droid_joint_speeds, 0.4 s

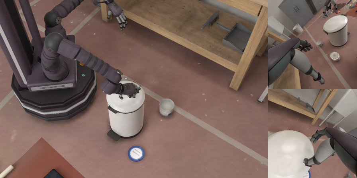R joints 25 11 -5 107 38 34 -79, 507 -413 446, 6 13 -99, 95 29 10, 69, tips 15 0 140, 24 84 141, 6 84 141, -9 32 70, -22 31 62. L joints 52 73 113 109 98 -86 -172, 480 102 573, 0 0 -100, -64 76 0, 114, tips 15 25 137, 21 -109 141, 4 -109 140, -13 -110 136, -28 -111 118. Torso joints 5. Camera 401 -1476 1931, 8 59 -80, 99 -13 0

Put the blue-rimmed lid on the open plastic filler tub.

[0.35, 0.57, 0.02, -0.67, 0.07, 0.27, -0.36, 0.39, 0.000, 0.000, 0.000, 0.000, 0.000, 0.000, 0.000, 0.000, 0.000, 0.000, 0.000, 0.000, 0.000, 0.000, 0.000, 0.00, 0.00, 0.00, 0.00, 0.00, 0.00, 0.00, 0.00, 0.000, 0.000, 0.000, 0.000, 0.000, 0.000, 0.000, 0.000, 0.000, 0.000, 0.000, 0.000, 0.000, 0.000, 0.000, 0.000]
